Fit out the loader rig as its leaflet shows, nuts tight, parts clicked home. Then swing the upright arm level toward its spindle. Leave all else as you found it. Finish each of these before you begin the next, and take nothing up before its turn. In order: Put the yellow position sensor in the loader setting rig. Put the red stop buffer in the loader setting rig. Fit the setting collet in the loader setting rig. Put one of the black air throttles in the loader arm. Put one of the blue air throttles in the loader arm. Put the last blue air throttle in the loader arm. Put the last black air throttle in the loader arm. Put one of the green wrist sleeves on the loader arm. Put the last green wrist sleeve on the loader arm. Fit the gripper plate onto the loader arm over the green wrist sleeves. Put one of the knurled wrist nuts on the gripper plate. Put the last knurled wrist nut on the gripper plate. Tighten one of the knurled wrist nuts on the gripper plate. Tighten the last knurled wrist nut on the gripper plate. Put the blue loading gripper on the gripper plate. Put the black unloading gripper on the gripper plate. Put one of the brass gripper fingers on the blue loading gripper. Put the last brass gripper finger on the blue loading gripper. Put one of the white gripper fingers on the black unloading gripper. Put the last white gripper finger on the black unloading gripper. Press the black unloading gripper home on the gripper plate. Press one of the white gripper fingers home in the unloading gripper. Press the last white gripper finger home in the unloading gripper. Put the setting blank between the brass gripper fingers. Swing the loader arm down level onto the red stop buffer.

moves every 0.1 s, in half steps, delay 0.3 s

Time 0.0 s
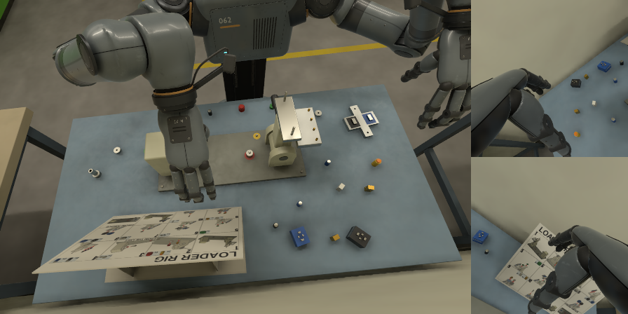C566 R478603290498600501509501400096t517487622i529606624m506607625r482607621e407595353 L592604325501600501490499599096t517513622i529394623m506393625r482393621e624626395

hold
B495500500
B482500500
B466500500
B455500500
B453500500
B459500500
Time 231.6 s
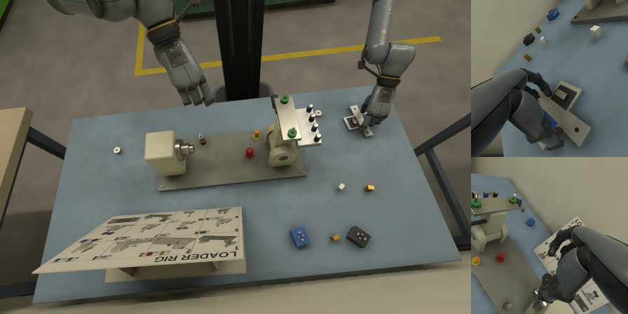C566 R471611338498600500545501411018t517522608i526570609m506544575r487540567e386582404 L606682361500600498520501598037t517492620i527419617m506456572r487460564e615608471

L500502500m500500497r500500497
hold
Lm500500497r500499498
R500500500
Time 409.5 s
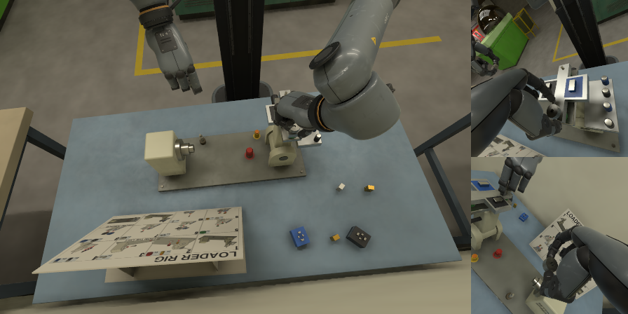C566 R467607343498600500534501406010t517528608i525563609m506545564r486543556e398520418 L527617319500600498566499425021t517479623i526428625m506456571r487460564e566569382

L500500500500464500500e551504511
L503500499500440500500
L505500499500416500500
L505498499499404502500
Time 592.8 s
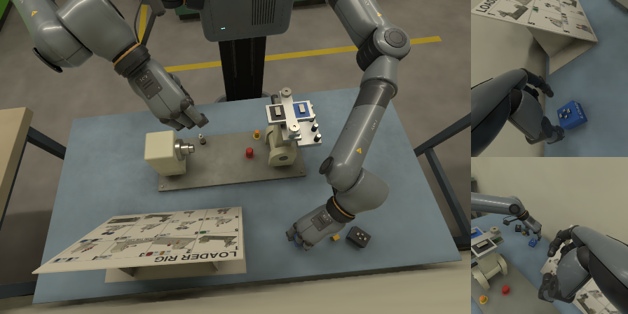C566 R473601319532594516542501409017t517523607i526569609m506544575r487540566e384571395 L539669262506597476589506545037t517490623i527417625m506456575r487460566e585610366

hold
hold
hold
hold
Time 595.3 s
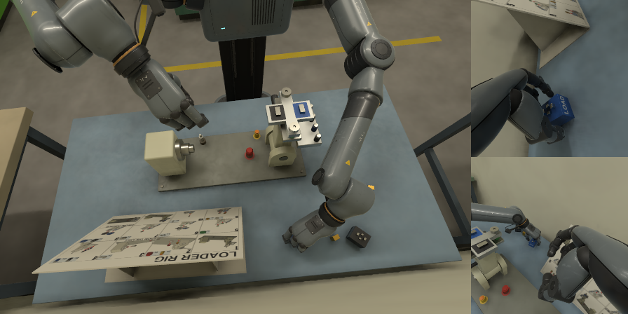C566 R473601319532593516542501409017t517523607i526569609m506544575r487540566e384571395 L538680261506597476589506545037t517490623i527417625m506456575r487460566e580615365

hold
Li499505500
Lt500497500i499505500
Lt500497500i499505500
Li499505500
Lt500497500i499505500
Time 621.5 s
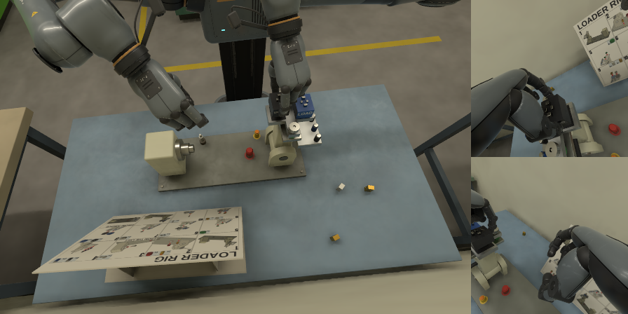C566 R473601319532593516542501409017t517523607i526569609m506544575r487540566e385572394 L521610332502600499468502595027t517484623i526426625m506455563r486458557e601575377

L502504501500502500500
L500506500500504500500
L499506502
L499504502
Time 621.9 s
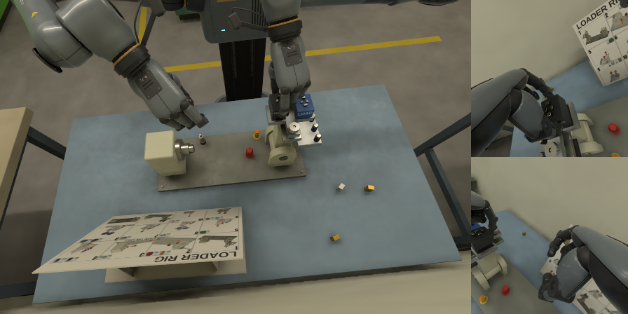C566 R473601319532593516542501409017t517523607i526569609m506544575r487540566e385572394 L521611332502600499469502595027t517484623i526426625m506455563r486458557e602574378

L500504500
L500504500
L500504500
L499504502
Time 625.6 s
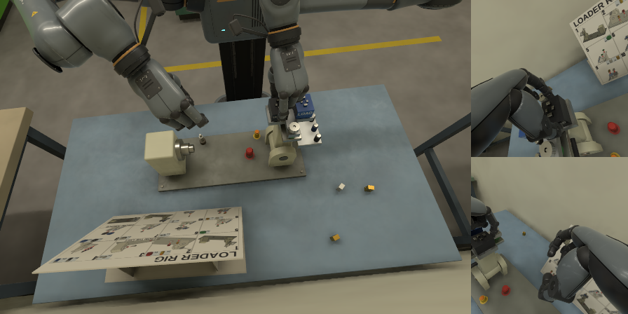C566 R473601319532593516542501409017t517523607i526569609m506544575r487540566e385572394 L521614332502600499470502595029t517486624i526425625m506455563r486458557e602576378

Lt500501500m500500506r500501505
Lm500499505r500501505
hold
Lm500500502
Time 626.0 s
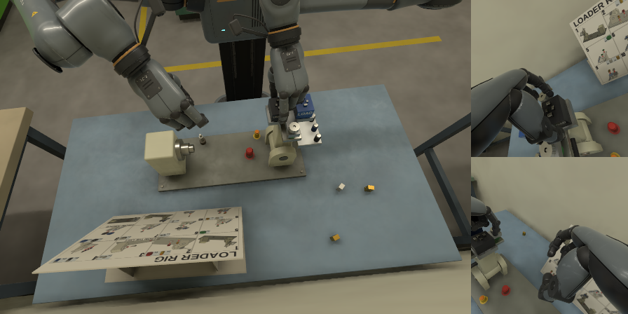C566 R473601319532593516542501409017t517523607i526569609m506544575r487540566e385572394 L521614332502600499470502595039t517492624i527416625m506457571r487459563e602576378

Lr500500501
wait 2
L499496502
L499492502
L500484500
L500476500
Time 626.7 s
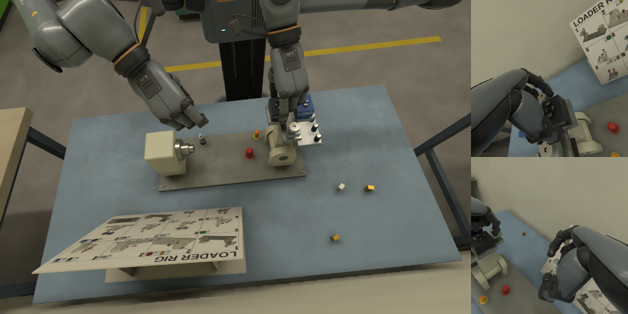C566 R473601319532593516542501409017t517523607i526569609m506544575r487540566e385572394 L521614332502600499470502595039t517492624i527416625m506456575r487460567e602576378

L500472500
L502470497500502500500
L510474487501508498500
L518480476499514497500
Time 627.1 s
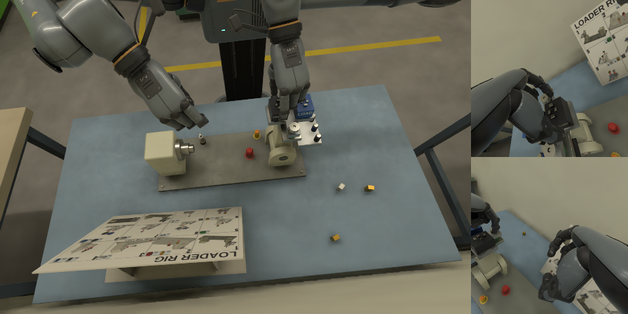C566 R473601319532593516542501409017t517523607i526569609m506544575r487540566e385572394 L521611332502600499470502595039t517492624i527416625m506456575r487460567e602575378

L527488465500522496500
L536492454502528497500
L539494449502532497500e531508527
L542494448500534496500
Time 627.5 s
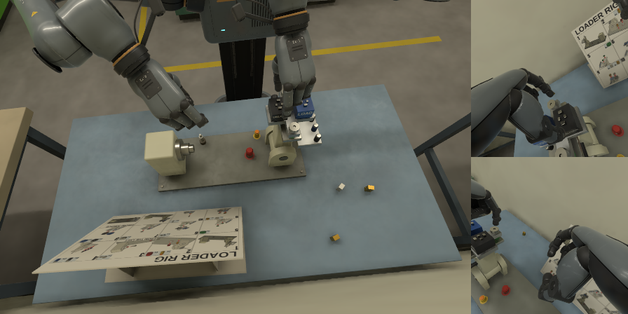C566 R473601319532593516542501409017t517523607i526569609m506544575r487540566e385572394 L524605328503600498478502598039t517492624i527416625m506456575r487460567e604574380

L542494448500534496500
L540494447499532497500
L541496445499532497500
L543500446500532496500
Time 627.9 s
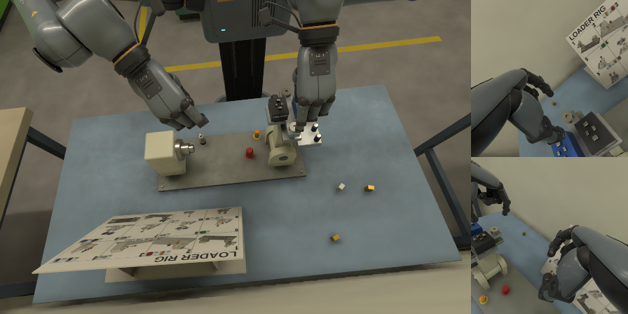C566 R473601319532593516542501409017t517523607i526569609m506544575r487540566e385572394 L531604318506600499499501600039t517492624i527416625m506456575r487460567e609576384

L539510449500532496500
L537524448498532496500
L534544448495530497500e508520502
L534560448494528499500
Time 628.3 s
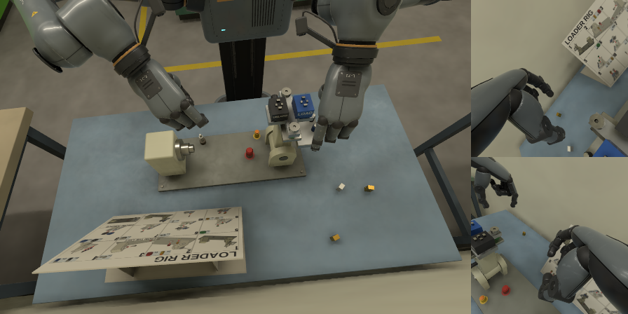C566 R473601319532593516542501409017t517523607i526569609m506544575r487540566e385572394 L541603305509600498526500597039t517492624i527416625m506456575r487460567e612579387

L535570447494528499500
L535574447492526498500
L535574447492526498500
L534572448492528498500
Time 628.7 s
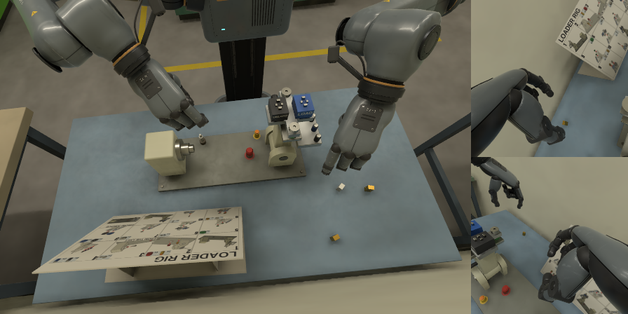C566 R473601319532593516542501409017t517523607i526569609m506544575r487540566e384571395 L548612294510599493545502589039t517492624i527416625m506456575r487460567e613583387

L534572448492528498500
L533570450492526498500
L531572451494524499500
L527572453494520499500e474532473
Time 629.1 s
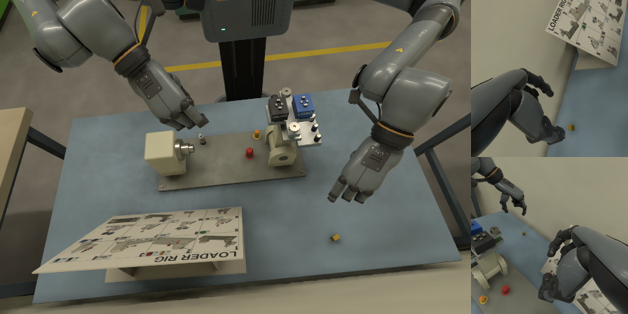C566 R473601319532594516542501409017t517523607i526569609m506544575r487540566e384571395 L556630281509599486564505576039t517492624i527416625m506456575r487460567e611593383

L520570458496512500500
L514568464497506498500
L507568467498502499500
L505564471
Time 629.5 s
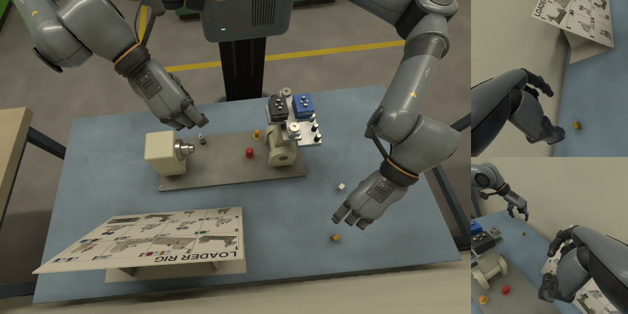C566 R473601319532594516542501409017t517523607i526569609m506544575r487540566e384571395 L562643271507598481575507565039t517492624i527416625m506456575r487460567e607599379

L502558476
L501548482
L502540489
L500534496
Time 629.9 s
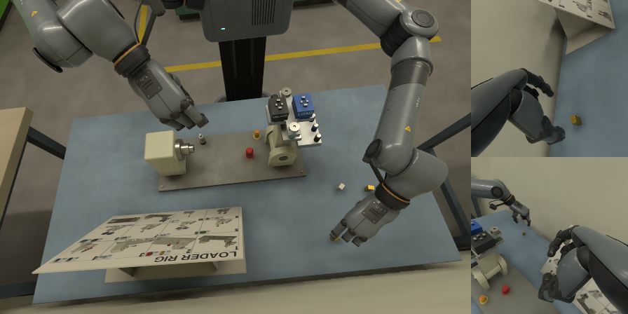C566 R473601319532594516542501409017t517523607i526569609m506544575r487540566e384571395 L564660263507598480577508563039t517492624i527416625m506456575r487460567e598608373

L499530497
L502526497
L501518498
L501512498
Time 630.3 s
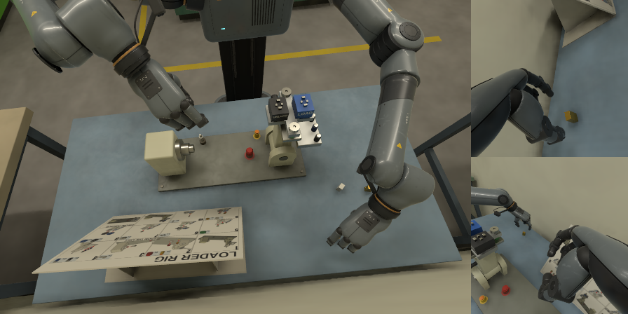C566 R473601319532594516542501409017t517523607i526569609m506544575r487540566e384571395 L564668261507598480577508563039t517492624i527416625m506456575r487460567e595611371

L500506500
hold
hold
hold
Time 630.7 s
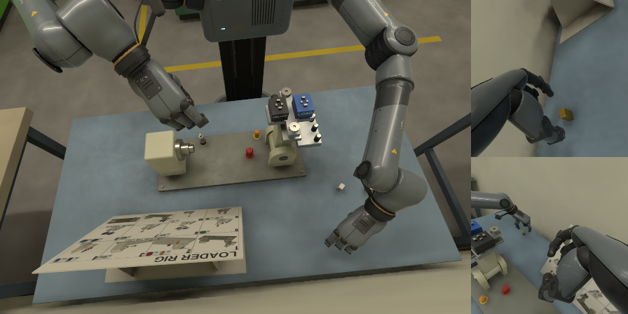C566 R473601319532593516542501409017t517523607i526569609m506544575r487540566e384571395 L565672261507598479577508563039t517492624i527416625m506456575r487460567e593613371

L500502500t500496500i499505500
L500506500t500490500i499511500
L498510499t500490500i499512500
L498514499t500491500i499505500
L499514502499500502500t500503500i500502500
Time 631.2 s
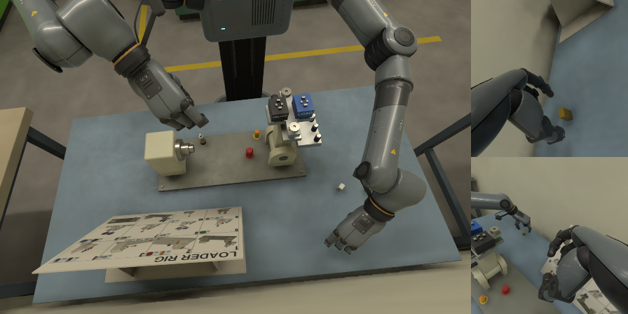C566 R473601319532593516542501409017t517523607i526569609m506544575r487540566e384571395 L565673261507598479577508563033t517488624i526421625m506456575r487460567e593613371

L499514502t500497500i499507499m500500499r500500499e501500498
L500512500t500500499i500502500m500499500r500500501
L500512500t500495500m500500501r500500501
L500514500t501493499i500505499m500500499r500500499
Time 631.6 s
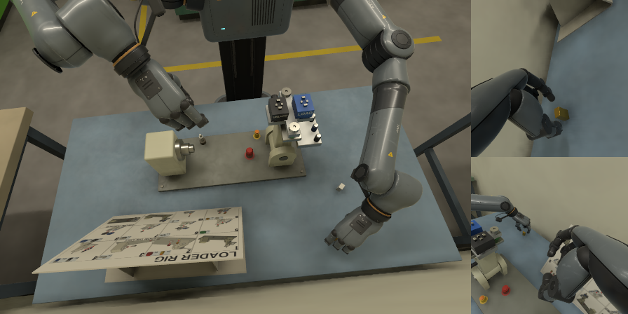C566 R473601319532593516542501409017t517523607i526569609m506544575r487540566e384571395 L564676261506598479577509563024t517483624i526429625m506456575r487460567e593614371

L500514500t500499500i500499500m500501500r500500499
L500510500t499500500
L500506500t499501501m500500501
Li500499500
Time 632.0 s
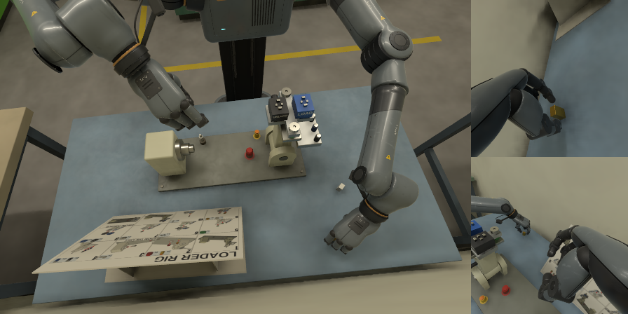C566 R473601319532593516542501409017t517523607i526569609m506544575r487540566e384571395 L564679261506598479577509563016t517477623i525433624m506456574r487460566e592615370

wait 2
Lt501496499i500502500
Lt500493499i499504500
Lt500494500i499504500
Li500505500
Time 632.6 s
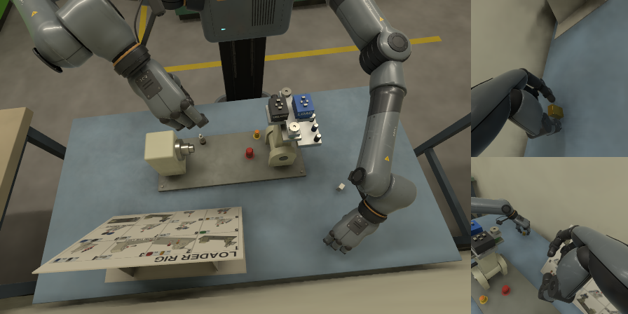C566 R473601319532593516542501409017t517523607i526569609m506544575r487540566e384571395 L564680261506598479577509563018t517477624i526430625m506456575r487460566e591616370

Lt500497500i499505500
Lt500496500i499505500
Lt500495500i499505500
L500500500i499505500
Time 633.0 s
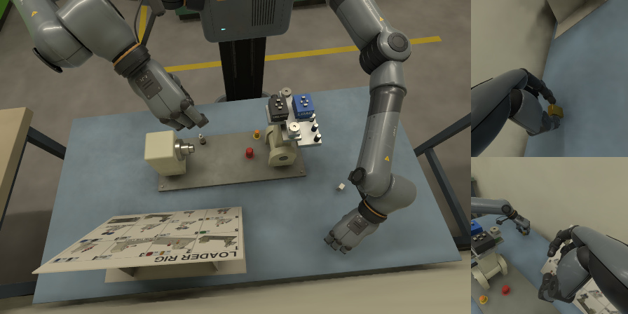C566 R473601319532593516542501409017t517523607i526569609m506544575r487540566e384571395 L564680261506598479577509563009t517471624i525436625m506456575r487460566e591616370

Lt501497499i500503499
Lt501492497i499509497m500500497r500500498
Lt502486495i499514494r500500497
Lt502485495i499515494m500500497
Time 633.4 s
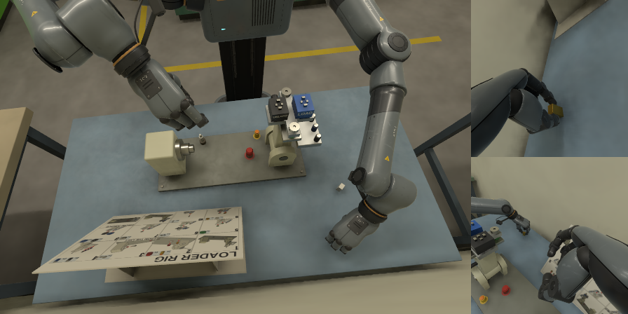C566 R473601319532593516542501409017t517523607i526569609m506544575r487540566e384571395 L564680261506598479577509563005t516469624i525439625m506456575r487460566e591616370

Lt503484495i499515494m500500497r500500497
Lm500500497r500500497
Lm500500497
Lm500500497r500500497
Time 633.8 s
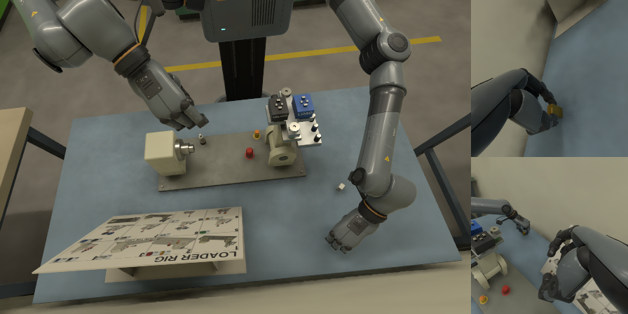C566 R473601319532593516542501409017t517523607i526569609m506544575r487540566e384571395 L564680261506598479577509563003t515468623i525440624m506456571r487460563e591616370

hold
Lm500500497r500499497
hold
Lm500500497
L500496500m500499498r500499499
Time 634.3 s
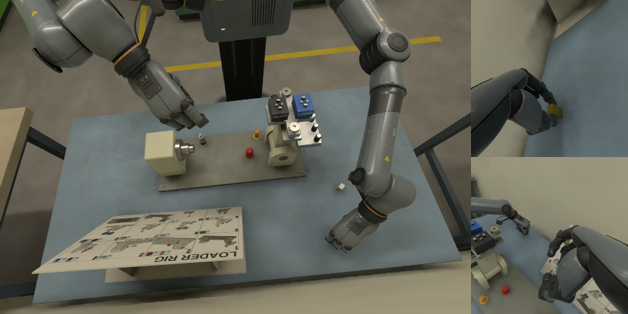C566 R473601319532593516542501409017t517523607i526569609m506544575r487540566e384571395 L564680261506598479577509563003t515468623i525440624m506456567r487460559e591616370

L500490500
L500480500
L499472502
L498460508
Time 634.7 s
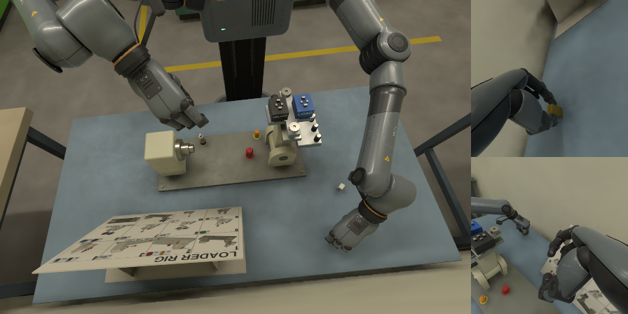C566 R473601319532593516542501409017t517523607i526569609m506544575r487540566e384571395 L564680261506598479577509563003t515468623i525440624m506456564r487458557e591615370

L495448513
L491432520
L488418528
L486412531e541454521
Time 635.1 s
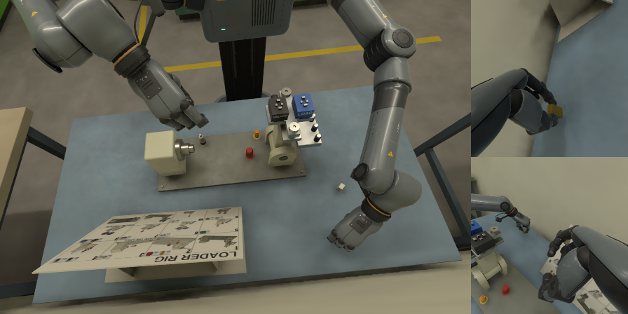C566 R473601319532593516542501409017t517523607i526569609m506544575r487540566e384571395 L564673261507598479577509563003t515468623i525440624m506455564r487458557e596612372

L483408534
L483410537502502501500
L482410538502504501500
L480414542502506501500t505485495m500500499r500499500
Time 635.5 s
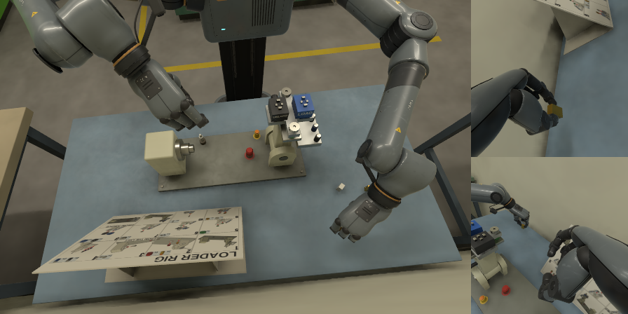C566 R473601319532593516543501409017t517523607i526569609m506544575r487540566e385572394 L561655267507597479577509563003t515468623i525440624m506455564r487458557e605603377

L478416545500510500500
L476420549500514500500e519464523
L474420549501514503500
L473420551501514503500
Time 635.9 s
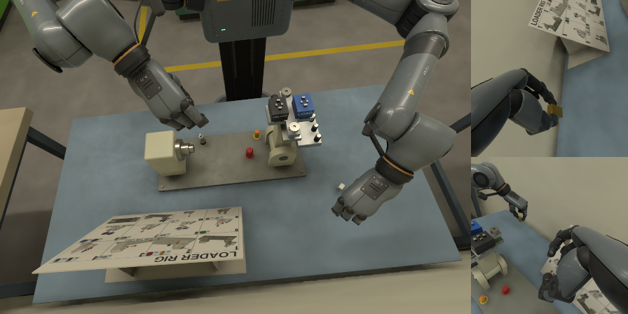C566 R473601319532593516543501409017t517523607i526569609m506544575r487540566e385571394 L558638275506597479578509562003t515467623i525440624m506455564r486458557e609597381

L475420550501516503500
L475420550501516503500
L474424552502514501500
L473430554500512500500e506468517
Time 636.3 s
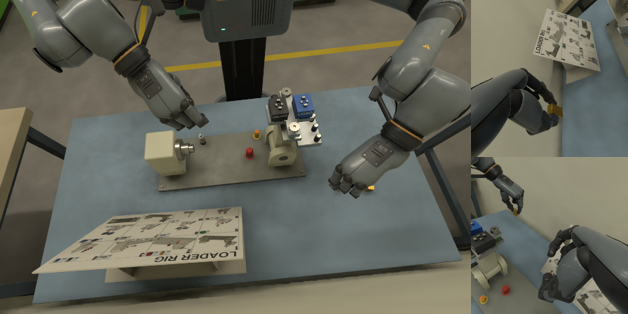C566 R473601319532593516543501410017t517523607i526569609m506544575r487540566e385571394 L551618287503597477585510552003t516468623i525440625m506455563r486457557e614589386

L476440558500510500500
L476458565502506501500
L476474569502504501500
L477486572
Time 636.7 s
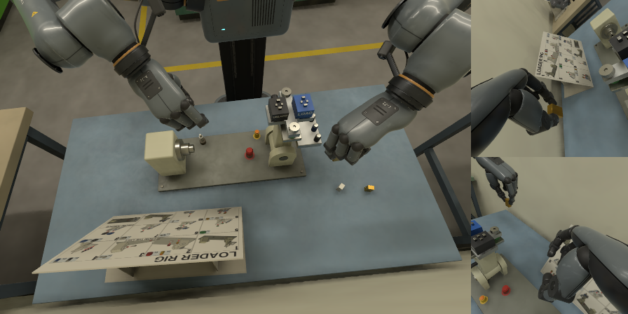C566 R473601319532593516542501409017t517523607i526569609m506544575r487540566e385572394 L546603299500597477589510544003t516468623i525440625m506455563r486457557e616583391

L477488572
L477492568
L477496563e513482538
L482504552
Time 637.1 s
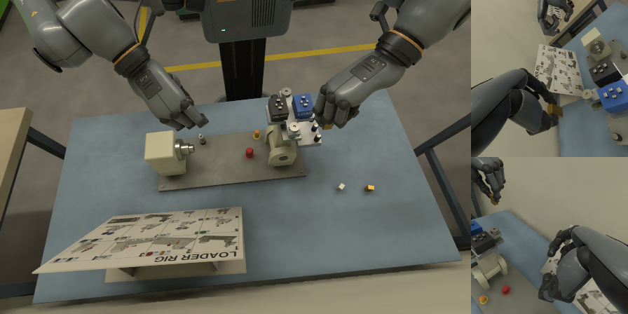C566 R473601319532593516543501409017t517523607i526569609m506544575r487540566e385572394 L541598314499597477590510542003t516468623i525440625m506455563r486457557e620580399

L489510540
L492516526
L494520518
L497520512
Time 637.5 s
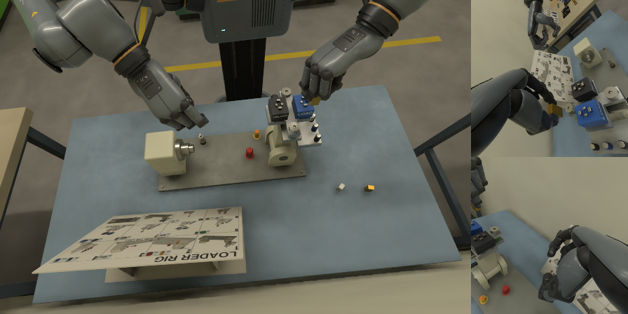C566 R473601319532593516543501409017t517523607i526569609m506544575r487540566e385572394 L537597325499597477590510542003t516468623i525440625m506455563r486457557e622578404

L499516506
L501510503
L500506500
hold
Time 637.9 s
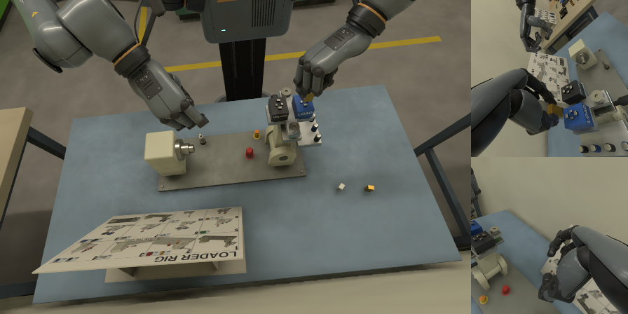C566 R473601319532593516543501409017t517523607i526569609m506544575r487540566e385572394 L535602330499597477590510542003t516468623i525440625m506455563r486457557e623578408

hold
L499500502
hold
hold
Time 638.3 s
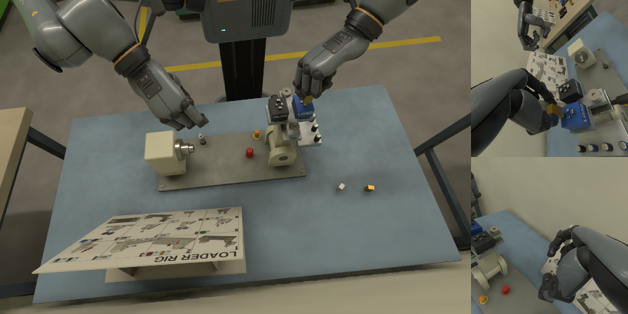C566 R473601319532593516542501409017t517523607i526569609m506544575r487540566e385572394 L535603330499597477590510542003t516468623i525440625m506455563r486457557e623578408

L501500498
L501502498
L500504500
L500506500
L500506500
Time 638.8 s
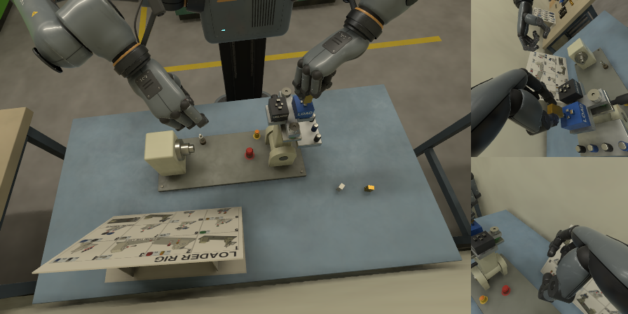C566 R473601319532593516542501409017t517523607i526569609m506544575r487540566e385572394 L535603330499597477590510542003t516468623i525440625m506455563r486457557e623578408

L500506500502500501500
L501506498
L501506498
L500506500
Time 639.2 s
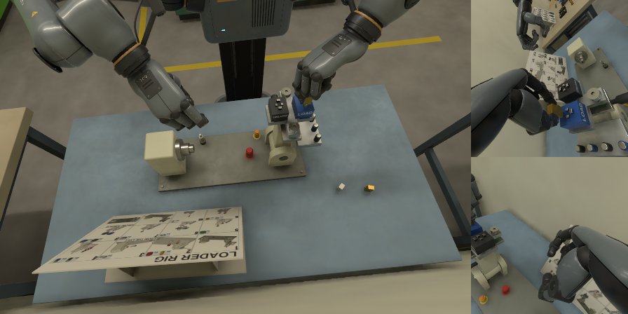C566 R473601319532593516542501409017t517523607i526569609m506544575r487540566e385572394 L535604330499597477590510542003t516468623i525440625m506455563r486457557e623579408

L500506500
L500504500
L500504500
L500504500
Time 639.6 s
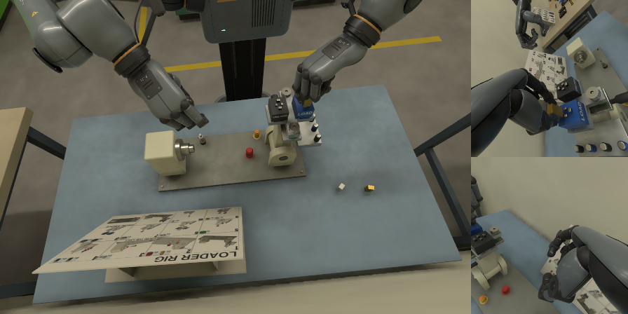C566 R473601319532593516542501409017t517523607i526569609m506544575r487540566e385572394 L535606330499598478590511542003t516468623i525440625m506455563r486457557e623579408

L500504500
L500504500
L500504500
L500504500
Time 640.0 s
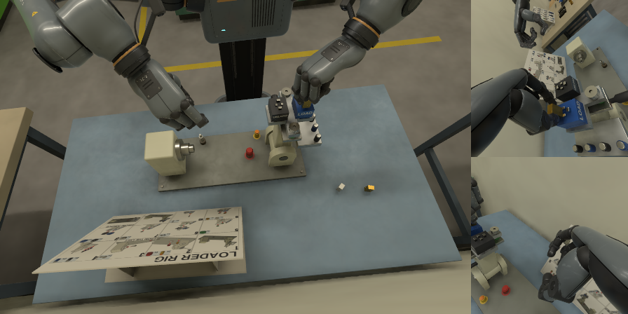C566 R473601319532593516542501409017t517523607i526569609m506544575r487540566e385572394 L535607329499598478590510542003t516468623i525440625m506455563r486457557e623579408

L499506502
L502508501
L500508500
L500508500
